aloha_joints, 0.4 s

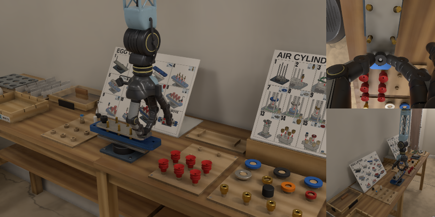R joints 9 72 0 106 0 3 -6, 602 -90 895, 0 0 -100, 100 -5 0, 17, tips 0 -21 175, 30 94 176, 0 19 177, -30 95 176. Torso joints 874. Base. Camera -279 -722 1381, 79 50 -36, 53 -85 -1
[0.162, 1.250, -0.002, 1.848, -0.005, 0.046, -0.107, 0.11, 0.000, -0.021, 0.175, 0.030, 0.094, 0.176, 0.000, 0.019, 0.177, -0.030, 0.095, 0.176, 0.874, 0.000, 0.000, 0.000]

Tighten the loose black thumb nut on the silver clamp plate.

[0.157, 1.248, -0.006, 1.850, 0.048, 0.046, -0.050, 0.01, 0.000, 0.008, 0.161, 0.030, 0.094, 0.176, 0.000, -0.025, 0.152, -0.030, 0.095, 0.176, 0.874, 0.000, 0.000, 0.000]
